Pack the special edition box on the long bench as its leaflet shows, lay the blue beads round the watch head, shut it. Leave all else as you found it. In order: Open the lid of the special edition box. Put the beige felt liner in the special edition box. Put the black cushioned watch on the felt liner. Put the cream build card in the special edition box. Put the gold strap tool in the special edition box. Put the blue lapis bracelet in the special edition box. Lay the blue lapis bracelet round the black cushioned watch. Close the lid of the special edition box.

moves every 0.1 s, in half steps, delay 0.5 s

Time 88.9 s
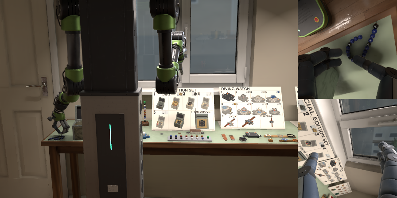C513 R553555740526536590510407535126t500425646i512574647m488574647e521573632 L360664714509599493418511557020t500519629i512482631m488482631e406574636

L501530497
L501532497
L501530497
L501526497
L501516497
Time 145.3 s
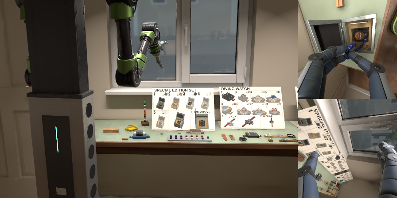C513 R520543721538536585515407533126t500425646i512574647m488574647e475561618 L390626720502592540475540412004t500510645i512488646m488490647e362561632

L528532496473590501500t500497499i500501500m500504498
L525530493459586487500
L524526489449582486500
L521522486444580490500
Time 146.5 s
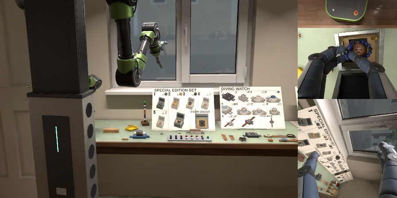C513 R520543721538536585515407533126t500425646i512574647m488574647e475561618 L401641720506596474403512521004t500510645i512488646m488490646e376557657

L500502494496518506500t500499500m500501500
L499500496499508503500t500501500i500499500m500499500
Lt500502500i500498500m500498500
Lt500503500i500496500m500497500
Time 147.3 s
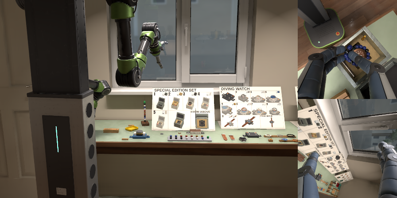C513 R521543721538536585515407533126t500425646i512574647m488574647e475561618 L400643715472588461426505567006t500511645i512487647m488488647e384554662

hold
hold
hold
L499484496
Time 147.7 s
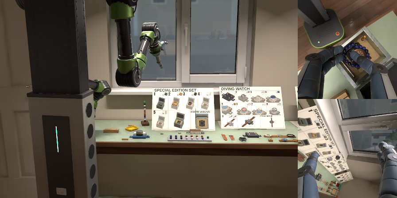C513 R521543721538536585515407533126t500425646i512574647m488574647e475561618 L400643715472588462426505567015t500516645i512482647m488484647e384554662

L499470496t500504500i500496500m500495500
L497464497505494496500t500513500i500487500m500487500
L494466496510484492500t500520500i500480500m500479500
L488470496521470486500t500520500i500479500m500479500
L481470494530454483500
L476468493540444482500t500507500
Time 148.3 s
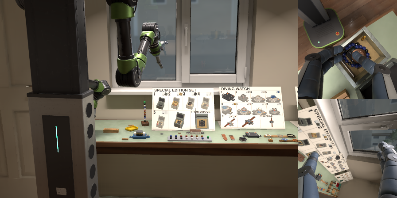C513 R521543721538536585515407533126t500425646i512574647m488574647e475561618 L400643715472588462426505567019t500519645i512482647m488482647e384554661

L474466492545438482500
L476468492548436485500
L480474492547438490500
L487484494543446495500
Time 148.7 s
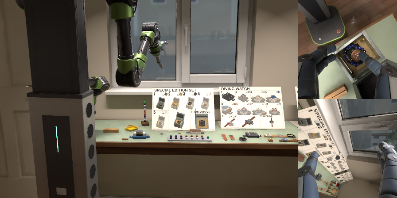C513 R521543721538536585515407533126t500425646i512574647m488574647e475561618 L400637715478591465421505561055t500537646i512465647m488464647e379557657

L492494494535454498500
L496500495528466501500
L497500497519478500500
L497500497511488500500
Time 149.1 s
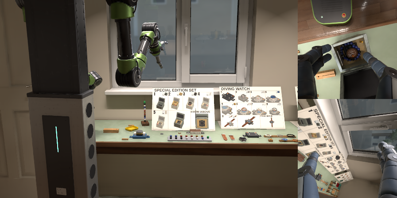C513 R520543721538536585515407533126t500425646i512574647m488574647e475561618 L397633714495598481407503537069t500544646i512458647m488457647e370560645

hold
hold
hold
hold
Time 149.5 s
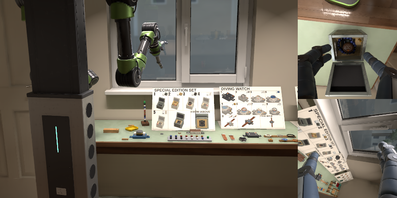C513 R520543721538536585515407533126t500425646i512574647m488574647e475561618 L395631714501600506400500505069t500544646i512457647m488457647e366561638

Lt500504500i500496500m500496500
Lt500519500i500481500m500481500
Lt500537494i500463495m500465495
Lt500546486i500450484m500451485
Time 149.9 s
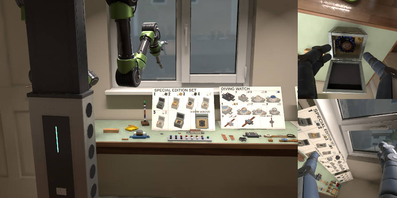C513 R520543721538536585515407533126t500425646i512574647m488574647e475561618 L395631714500599511400500500069t500544646i512457647m488457647e365561637

Lt500539483i500462484m500458482
Lt500524486i500475485
Lt500512491i500489492m500490492
Lt500505496m500497497
Li500497498
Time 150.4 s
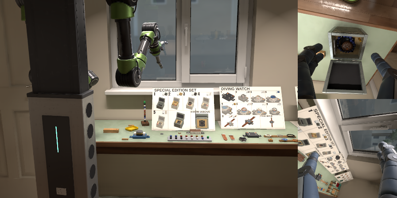C513 R520543721538536585515407533126t500425646i512574647m488574647e475561618 L395631714500599511400500500121t500570644i512431645m488432646e365561637

L500494506t500490507i500510506m500509505
L501488521502498499500t500487509i500513508m500513508
L503476544506494500500i500513508m500513508
L502464567512488498500t500490507i500511507m500512508
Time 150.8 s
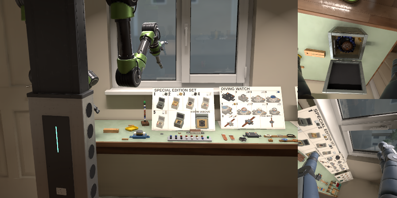C513 R520543721538536585515407533126t500425646i512574647m488574647e475561618 L395631714500599511400500500126t500602627i512400630m488399630e365561637

L501454582515486499500t500494504i500505504m500506504
L496450591515488499500t500495503i500504503m500505503
L492452586513490500500t500495504i500504503m500504503
L489458576510492499500t500496503
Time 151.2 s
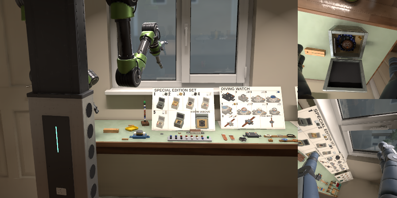C513 R520543721538536585515407533126t500425646i512574647m488574647e475561618 L395630716500599511400500499126t500593634i512409636m488408635e366561638

L489466559508492499500t500501500i500501501m500499500
L491476541508494499500t500498501i500501501m500501501
L493484524i500501500
Lt500498501i500501500
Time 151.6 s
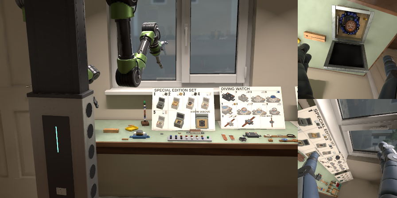C513 R521543721538536585515407533126t500425646i512574647m488574647e475561618 L395623730500598518400501492126t500586639i512416641m488416640e370560645

hold
hold
L497498499
hold
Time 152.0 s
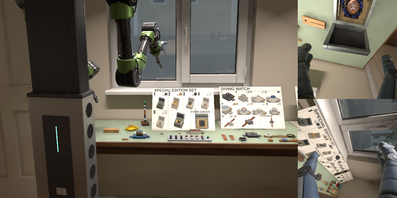C513 R520543721538536585515407533126t500425646i512574647m488574647e475561618 L394618739500597523401502488126t500584640i512418642m488417642e372559652

L497500499t500496502i500503502m500505502
L500512500t500495503i500504503m500505503
L499524504i500504503
L501534508500498500500t500497501i500502501m500503501
L499538509t500499501i500502501m500501501
L499536509
L499528504
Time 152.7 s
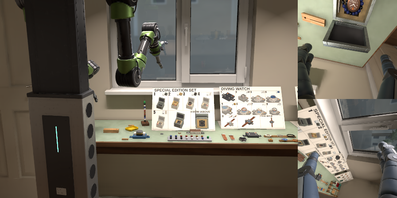C513 R520543721538536585515407533126t500425646i512574647m488574647e475561618 L393617741499597524401502488126t500582642i512420643m488420643e373559652

L499516503m500501500
hold
hold
Lt500494501i500506501m500506501
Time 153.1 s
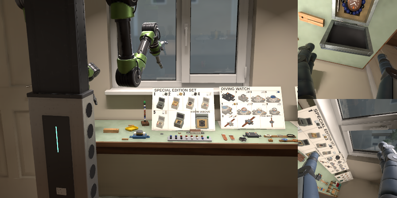C513 R520543721538536585515407533126t500425646i512574647m488574647e475561618 L393621742499597524401502487126t500577644i512423645m488424646e373558654

Lt500486501i500513501m500512501
Li500512500m500512500
Lt500498500i500501500m500502500
Lt500498502i500502502m500500501
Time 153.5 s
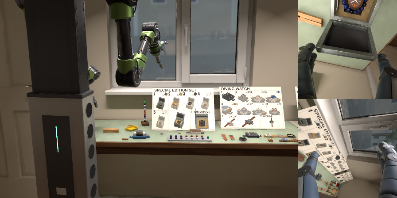C513 R520543721538536585515407533126t500425646i512574647m488574647e475561618 L393626743499597524401502487126t500577645i512424646m488425646e374558655

Lt500498502i500503502
Lt500494501i500506501m500505501
hold
hold
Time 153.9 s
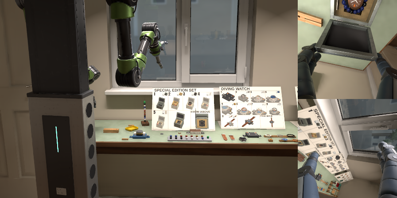C513 R520543721538536585515407533126t500425646i512574647m488574647e475561618 L393626743499597524401502487114t500566646i512434647m488436647e374558655

Li500506501
hold
hold
L500494481506500500500
